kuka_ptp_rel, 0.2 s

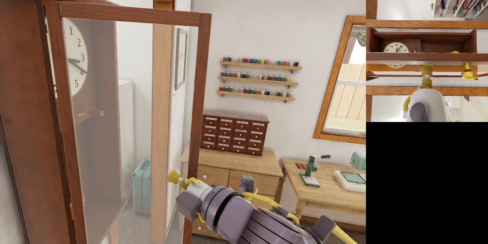R joints -84 128 242 255 -80 -77 -54, 323 795 1577, 98 18 0, 5 -24 -97, 40. Torso joints 470. Camera 16 995 1818, 77 -54 -34, -56 -83 6

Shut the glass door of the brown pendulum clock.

PTP_REL {A1 3.14, A2 0.96, A3 -9.5, A4 -9.5, A5 6.59, A6 6.40, A7 -2.92}
